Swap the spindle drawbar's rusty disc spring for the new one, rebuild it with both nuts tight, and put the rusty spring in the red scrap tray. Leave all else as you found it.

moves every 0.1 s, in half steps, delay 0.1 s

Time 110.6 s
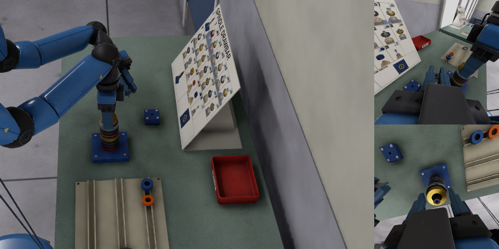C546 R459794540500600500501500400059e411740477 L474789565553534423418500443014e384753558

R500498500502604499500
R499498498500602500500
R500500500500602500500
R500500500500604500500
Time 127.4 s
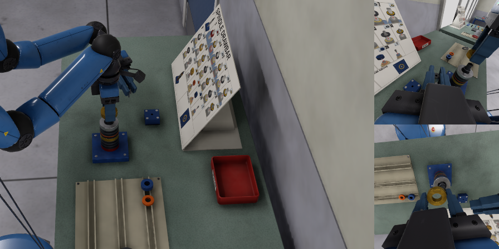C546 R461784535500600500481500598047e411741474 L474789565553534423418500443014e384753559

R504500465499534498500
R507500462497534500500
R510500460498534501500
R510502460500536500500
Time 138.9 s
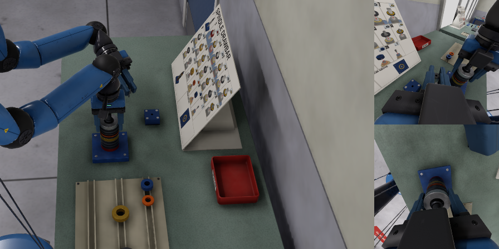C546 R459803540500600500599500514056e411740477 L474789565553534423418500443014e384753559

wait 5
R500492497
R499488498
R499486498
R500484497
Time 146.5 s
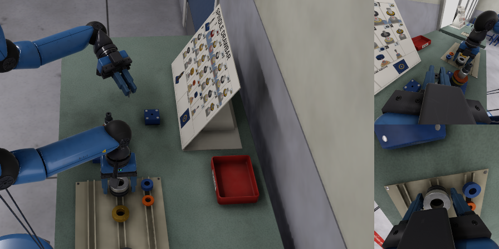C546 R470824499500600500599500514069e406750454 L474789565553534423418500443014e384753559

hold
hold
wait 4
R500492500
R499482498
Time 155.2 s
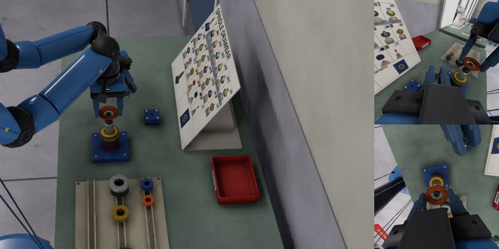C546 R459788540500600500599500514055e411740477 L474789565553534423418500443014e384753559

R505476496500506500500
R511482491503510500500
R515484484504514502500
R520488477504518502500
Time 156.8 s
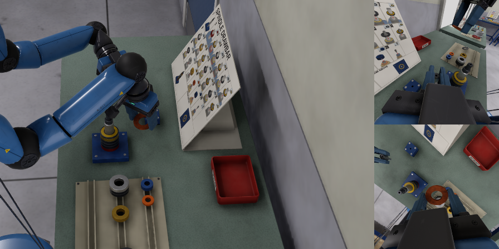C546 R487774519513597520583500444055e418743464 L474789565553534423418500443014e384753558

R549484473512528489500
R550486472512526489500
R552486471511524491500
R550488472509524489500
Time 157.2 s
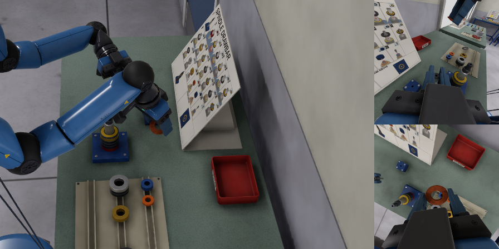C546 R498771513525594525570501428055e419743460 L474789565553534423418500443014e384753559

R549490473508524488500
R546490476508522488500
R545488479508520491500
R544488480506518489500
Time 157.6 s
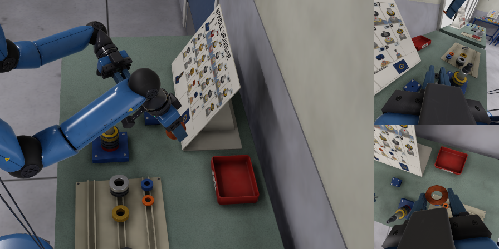C546 R509769507537590525556500417055e421743458 L474789565553534423418500443014e384753558

R541490480506518489500
R537490481506516489500
R535490482505516488500
R535490482504516489500
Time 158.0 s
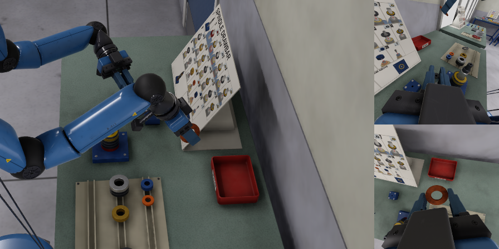C546 R517767503545586524546500411055e422743456 L474789565553534423418500443014e384753558

R532490485505514490500
R520494490
hold
hold
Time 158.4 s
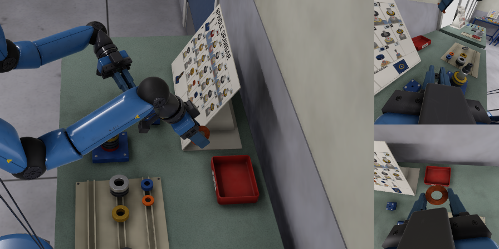C546 R524766500553582522537500407055e423742456 L474789565553534423418500443014e384753558

R497498500
hold
R498500501
R500506500e500508500 L500498500e499508498
R500512500
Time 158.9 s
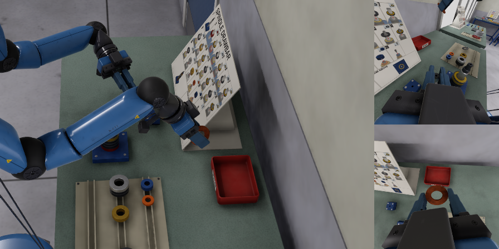C546 R523765500553582522538500407055e423742456 L474789565553534423418500443014e384753558

R500516500e500518500 Le497518497
R500518500e500524500 Le497526497
R499524498e500528500 L499498498e496530495
R500526500e500528500 Le497530497
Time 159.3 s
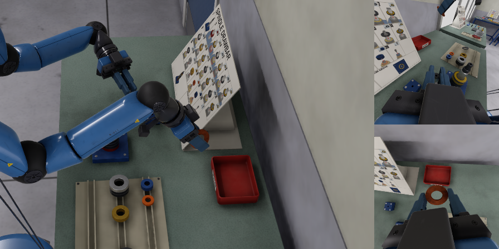C546 R523770500553582522538500407055e423746456 L474789565553534423418500443014e383757558

R497532500e500534500 Le499534498
R498534501e500536500 Le499538498
R500536500e500538500 Le499538498
R500538500e500540500 Le500540500
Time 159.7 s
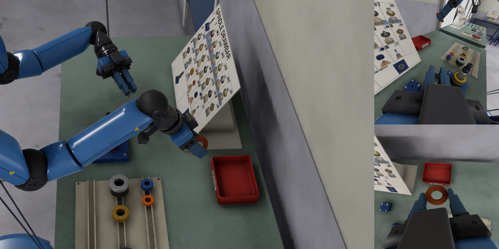C546 R523777500553582522538500407055e423753456 L474788565553534423418500443014e383764557

R499540498e500542500 Le501540502
R499540498e500542500 Le501540502
R500542500e500542500 Le503540503
R500542500e500542500 Le503540503
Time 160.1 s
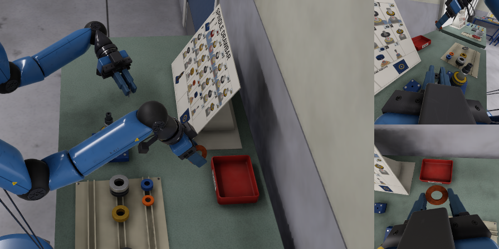C546 R523786500553582522538500407055e423762456 L474788565553534423418500443014e383773557

R500540500e500542500 Le504540505
R500540500e500542500 Le505540506
R500538500e500542500 Le505540506
R500536500e500540500 Le505538506
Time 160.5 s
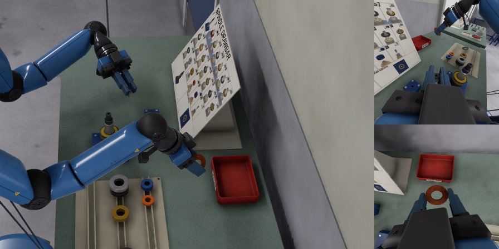C546 R523795500553582522538500407055e423772456 L474788565553534423418500443014e384782558

R499532498e500538500 Le507534508
R499528498e500532500 Le505530506
R498526501e500528500 L500500500e505526506
R498524501e500524500 Le504522505
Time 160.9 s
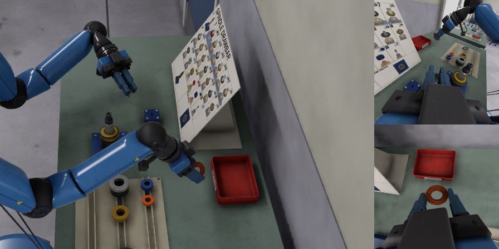C546 R523803500553582522538500407055e423780456 L474788565553534423418500443014e385790559

R500520500e500520500 Le504518505
R499514498
R499508498e500510500 Le501508502
hold
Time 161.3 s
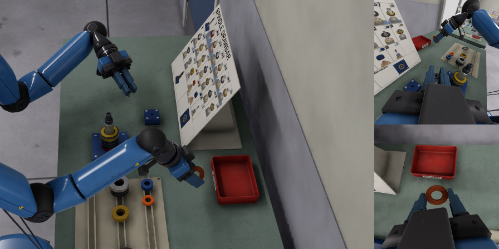C546 R523807500553582522538500407055e423784456 L474788565553534423418500443014e386794560

hold
L498500501
hold
hold
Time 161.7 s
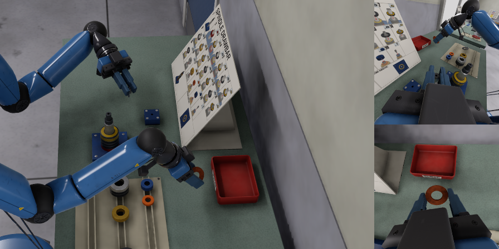C546 R523808500553582522538500407055e423785456 L474788565553534423418500443014e386795560

R515500505
R530500510
R539500511
R543500510
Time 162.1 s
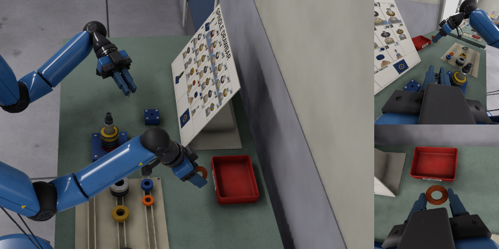C546 R527808501553582522538500407055e426783457 L474788565553534423418500443014e386795560

R549500513
R552500513
R554500516
R556504518
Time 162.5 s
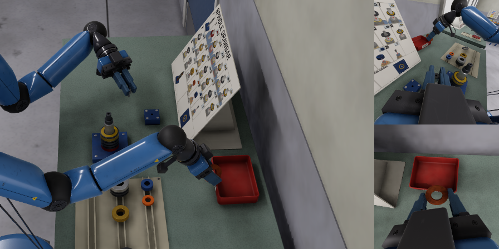C546 R537808504553582522538500407055e435776460 L474789565553534423418500443014e386795560

R554508519
R551514519
R537520515
R521526508
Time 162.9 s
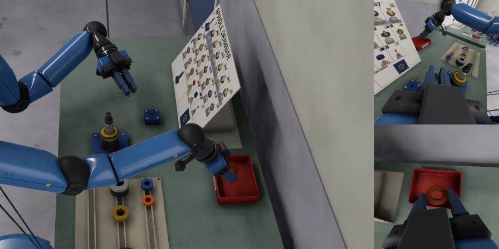C546 R550811508553582522538500407055e445764464 L474789565553534423418500443014e386795560

R511532504
R506534500
R500528500
R498520501
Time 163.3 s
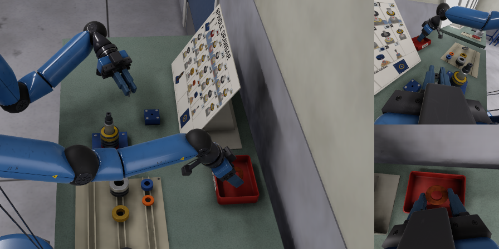C546 R553818509553582522538500407055e450757465 L474789565553534423418500443014e386795560

R498512501
R498508501
hold
hold
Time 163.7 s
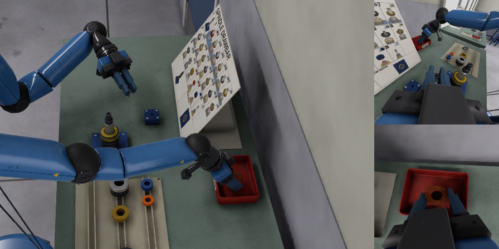C546 R553821509553582522538500407055e450756466 L474789565553534423418500443014e386795560

hold
R499500498500500500517
hold
hold
hold
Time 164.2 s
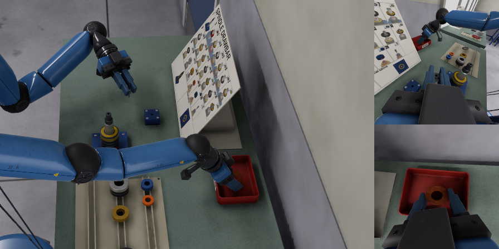C546 R553821509553582522538500407062e450756466 L474789565553534423418500443014e386795560

hold
hold
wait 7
R500498500 L500500500
R500494500
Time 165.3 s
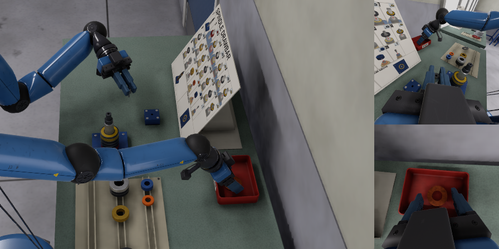C546 R553821509553582522538500407072e450757466 L474789565553534423418500443014e386795560

R500490500e500492500 Le497492497
R497486500e500484500 Le496484495
R500480500e500478500 Le495480494
R499478498e500476500 L499502498e495480494
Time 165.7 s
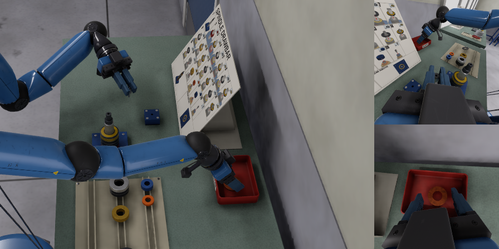C546 R553819509553582522538500407072e450755466 L474788565553534423418500443014e386793560

R500472500e500474500 Le495476494
R500470500e500470500 Le495472494
R500466500e500466500 Le495468494
R499462498e500464500 Le495464494
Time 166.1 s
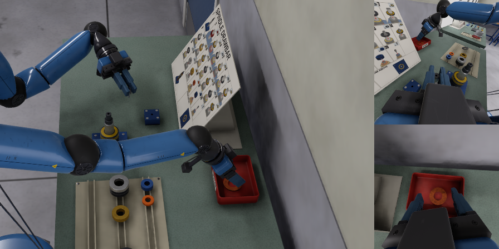C546 R553813509553582522538500407072e450749466 L474789565553534422418500443014e385788559

R497460500e498462501 Le495462494
R498460501e500460500 Le495460494
R500458500e500460500 Le496462495
R500456500e499462498 Le497462497
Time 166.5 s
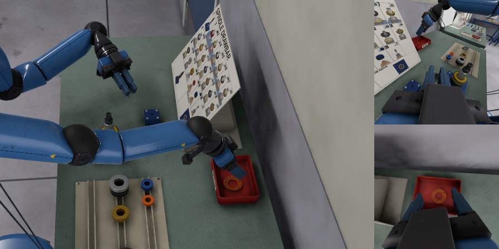C546 R553804509553582522538500407072e450741466 L474789565553534422418500443014e383779558

R500456500e497462500 Le497462497
R500456500e497462500 Le499462498
R500456500e499462498 Le499460498
R499458498e500460500 Le500460500
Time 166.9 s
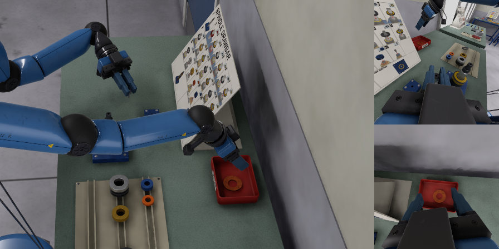C546 R553794509553582522538500407072e450732466 L474789565553534422418500443014e383771558

R500462500e500458500 Le500458500
R500464500e501458502 Le501460502
R500466500e501458502 Le501460502
R500470500e501460502 L500498500e503462503
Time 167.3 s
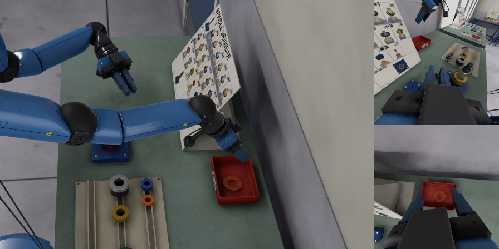C546 R553786509553582522538500407072e450723466 L474789565553534422418500443014e383762558

R500474500e500468500 Le503468503
R499478498e500478500 Le501476502
R499482498e499484498 Le501482502
R500486500
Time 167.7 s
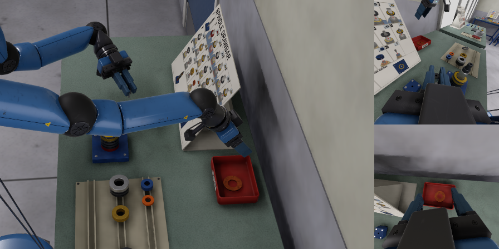C546 R553780509553582522538500407072e450716466 L474789565553534422418500443014e384755558

R500490500e500494500 Le500492500
hold
hold
hold
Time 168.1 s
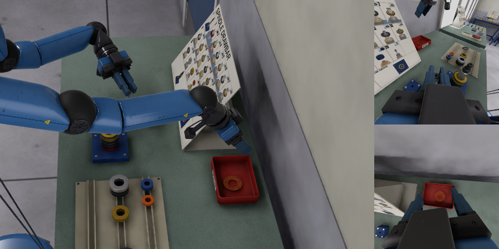C546 R553779509553582522538500407072e450714466 L474789565553534423418500443014e384753559

R496500498
R480504483497502505500
R463508466496504511500
R455510457496504514500
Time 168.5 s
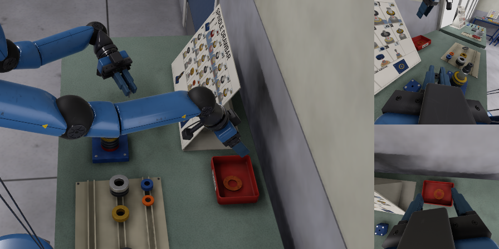C546 R550780507551584520537500407072e448717465 L474789565553534422418500443014e384753559

R451514453495504515500
R447516448493504517500
R444518445492506518500 L500498500
R439522442492506521500
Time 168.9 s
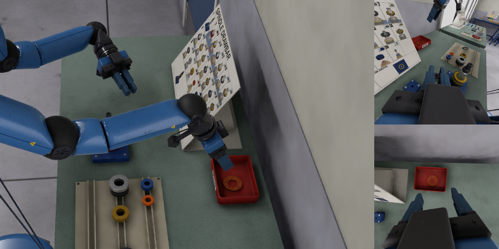C546 R540782498543589516534501406072e441728460 L474789565553534422418500443014e384753559

R432526437491506524500
R429528432493506525500
R429530432493506525500
R428532430491508526500
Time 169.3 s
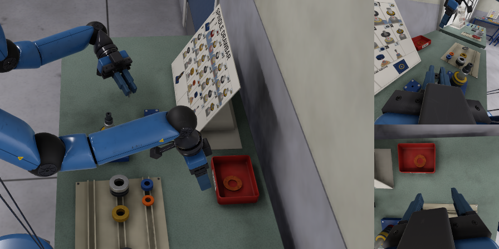C546 R523788483526596508529501404072e434736454 L474789565553534422418500443014e384753559

R427532431491508529500
R428534430493508528500
R429538432493508528500
R432540435494508527500
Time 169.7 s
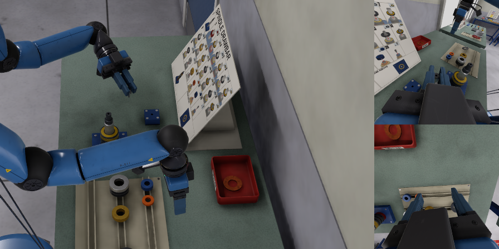C546 R507796468506600502523500403072e427742448 L474789565553534423418500443014e384753559

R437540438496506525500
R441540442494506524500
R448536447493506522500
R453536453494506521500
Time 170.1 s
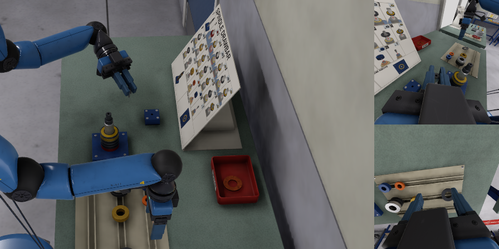C546 R494805454488599498518500402072e423745443 L474789565553534423418500443014e384753559

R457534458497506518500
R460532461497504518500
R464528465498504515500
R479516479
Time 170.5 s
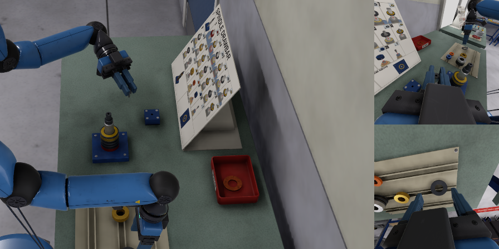C546 R484812445473596497514501401072e421746440 L474789565553534423418500443014e384753559

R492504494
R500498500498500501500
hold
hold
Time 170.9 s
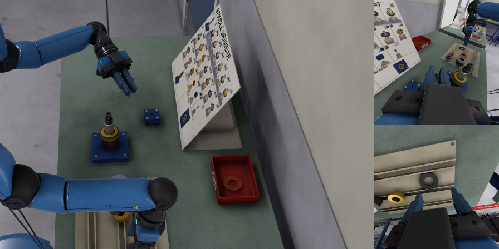C546 R483813444471596496513500401072e421746439 L474789565553534423418500443014e384753559

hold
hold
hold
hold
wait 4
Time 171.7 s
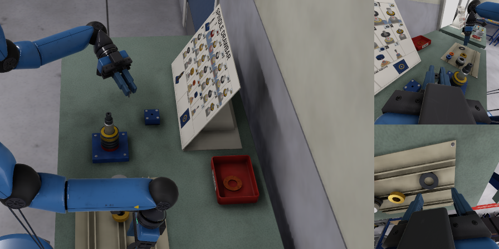C546 R483813444471596496513500401072e421746439 L474789565553534423418500443014e384753559

hold
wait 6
R501510504502500493500
R505520512502500487500
R508526515501500483500
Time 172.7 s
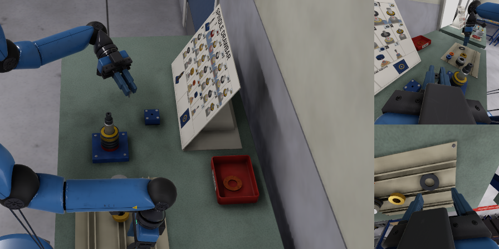C546 R483815444474597497513501401072e420747439 L475789565553534423418500443014e384753559

R510528515503500479500
R508528515503500482500
R506524513504500486500
R504522507502500490500
